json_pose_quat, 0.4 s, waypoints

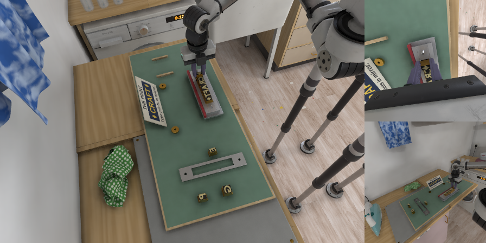R 583 -241 934, 0 0 -100, -100 0 0, 23. Base. Camera 760 387 1624, -7 -53 -84, -96 26 -8
{"arm": {"position": [0.583, -0.241, 0.934], "rotation": [0.000, 0.706, -0.708, -0.001], "gripper": 0.023}, "base": [0.000, 0.000, 0.000]}

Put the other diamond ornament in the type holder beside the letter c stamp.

{"arm": {"position": [0.584, -0.240, 0.931], "gripper": 0.019}}
